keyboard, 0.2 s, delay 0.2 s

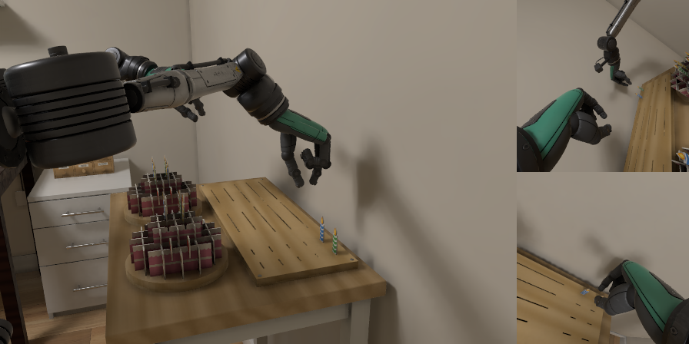R 83 228 732, 6 100 2, 97 -7 22, 2, tips 15 34 125, 16 59 126, 7 44 74, -10 40 66, -21 39 59. L -136 137 929, 60 80 -3, -65 51 57, 4, tips 15 -33 124, 16 -61 126, 6 -44 74, -10 -40 66, -21 -39 59. Base. Camera 355, 0 28 96, 100 1 0

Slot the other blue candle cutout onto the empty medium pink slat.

R> d4 f28 w1
